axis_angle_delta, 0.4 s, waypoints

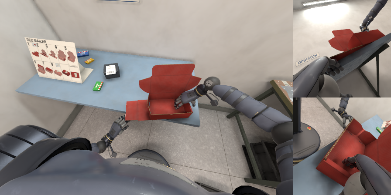R 505 -156 825, 4 -13 -99, -29 95 -13, 96, tips 15 -12 123, 21 106 124, 4 106 125, -12 107 121, -28 104 102. L 333 207 725, 79 -42 -44, -39 21 -90, 64, tips 15 -7 124, 21 -86 125, 4 -87 125, -13 -87 122, -28 -88 109. Base. Camera 118 17 1406, 56 14 -82, 24 -97 0

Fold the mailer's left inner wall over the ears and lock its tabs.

right position: 0.0 -0.1 -0.7; rotation: -1.00 0.04 -0.03 1.4; thumb: 0.0 0.0 0.0; index: 0.0 0.0 0.0; middle: -0.1 0.5 0.0; ring: 0.0 0.0 0.0; little: 0.0 0.0 0.0
left position: -0.2 0.8 2.6; rotation: 0.41 0.78 -0.47 2.4; gripper: 6.4; thumb: 0.0 0.0 0.0; index: 0.0 0.0 0.0; ring: 0.0 0.0 0.0; little: 0.0 0.0 0.0
base: 0.0 0.0 0.0
